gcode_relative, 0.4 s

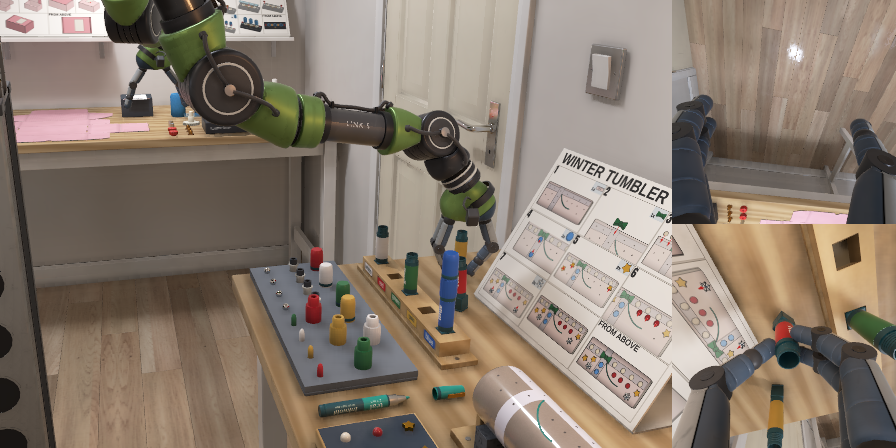R 621 -236 63, 0 0 -100, -94 34 0, 13, tips 0 -15 144, 12 15 146, -12 16 146. L 253 741 198, 0 0 -100, -100 0 0, 126, tips 0 75 145, 12 -74 147, -12 -74 147. Base. Camera 22 -1178 519, 34 88 -33, 93 -36 2

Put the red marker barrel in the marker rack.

T1 G91 G1 X0.0 Y-0.1 Z6.3 A0.0 B0.0 C0.0 S0.0
T1 M100 (middle) 0.0 -1.1 -0.5
